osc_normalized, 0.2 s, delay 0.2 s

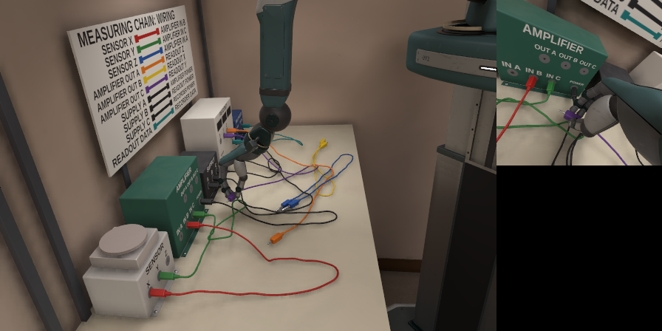R 476 -307 75, 19 17 -97, 51 -86 -5, 8, tips 14 35 123, 24 57 125, 6 59 125. Base. Camera 751 503 567, -34 -83 -44, -91 41 -9

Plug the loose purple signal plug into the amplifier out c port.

[0.004, -0.019, 0.071, 0.194, -0.007, -0.269, 1.00, -0.003, 0.011, -0.005, 0.000, 0.000, 0.000, 0.000, 0.000, 0.000, 0.000, 0.000, 0.000]
